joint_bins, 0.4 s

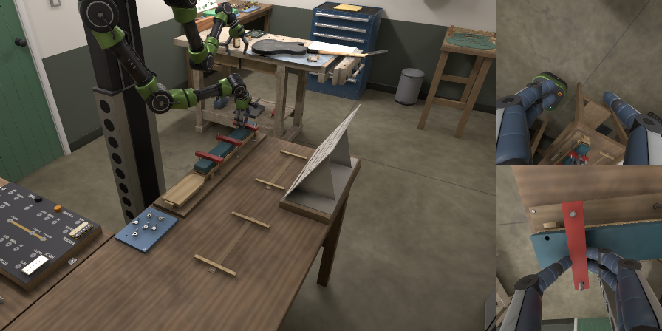R joints -54 19 78 25 -65 140, 374 261 963, 0 0 -100, 0 -100 0, 18, tips 0 -18 145, 12 17 146, -12 17 146. L joints 98 19 111 39 -108 131, 79 701 1147, 0 0 -100, 87 50 0, 71, tips 0 45 145, 12 -43 146, -12 -44 146. Torso joints 782. Base. Camera 1129 -1088 1787, -39 72 -57, 88 48 2

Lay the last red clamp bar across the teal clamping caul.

128 129 127 128 128 128 0 128 128 128 128 128 128 128 128 128 128 128 127 128 128 128 144 128 128 128 128 128 128 128 128 128 128 128 128 128
